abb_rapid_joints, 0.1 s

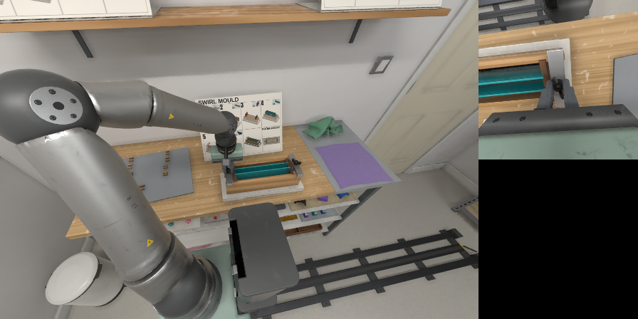R joints 50 26 -75 124 32 53 -52, -111 -356 990, 0 0 -100, 100 -4 0, 16. Torso joints 516. Base. Head -100 48. Camera -81 72 1526, -12 -66 -74, -98 17 0
MoveAbsJ [50.0,26.2,-75.1,124.3,32.5,53.2,-52.1], vmax, fine, tool0;
g_MoveTo 15.9;
Set_torso [515.8];
Set_base [0.0,0.0,0.0];
Set_head [-100.0,48.0];

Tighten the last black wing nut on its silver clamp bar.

MoveAbsJ [47.8,30.9,-79.8,124.3,37.8,55.9,-35.2], vmax, fine, tool0;
g_MoveTo 0.0;
Set_head [-99.9,48.0];
